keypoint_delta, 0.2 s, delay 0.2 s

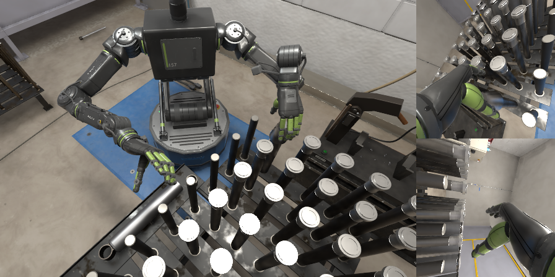R -145 559 234, 15 29 -95, 91 -41 2, 96, tips 15 -12 123, 21 106 124, 4 106 125, -13 107 122, -28 104 102. L 243 597 472, 0 100 0, -11 0 99, 96, tips 15 12 123, 21 -106 124, 4 -106 125, -13 -107 122, -28 -104 102. Camera 963, 0 82 57, 100 0 0

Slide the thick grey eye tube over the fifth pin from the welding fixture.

R466522484526626624493602529t500500500i500500500m500500500r500500500l500500500 L500500500501500500501500500
